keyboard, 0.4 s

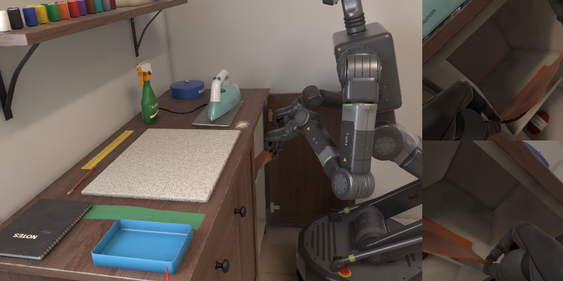R 245 659 1651, -20 98 8, -90 -22 37, 0, tips 14 38 125, 17 52 126, 6 45 63, -10 43 56, -22 42 50. L 188 659 1422, -18 98 12, 82 22 -53, 0, tips 13 -39 125, 17 -51 126, 6 -45 63, -10 -43 56, -22 -42 51. Camera 1301, -3 38 93, 100 7 0

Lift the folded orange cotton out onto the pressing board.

R> d4 r3 s4 q1 l1 L> d4 r3 s4
